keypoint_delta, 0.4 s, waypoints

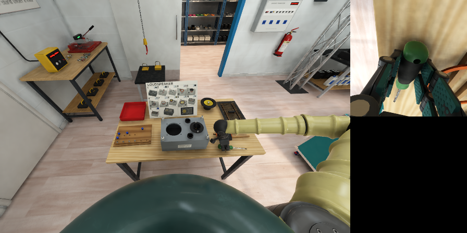R 348 748 393, 37 93 -3, 7 0 100, 32. Base. Head -5 48. Camera 776, 0 74 67, 100 0 0

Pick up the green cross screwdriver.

R501489500500501533496501469 B500500500 E504500
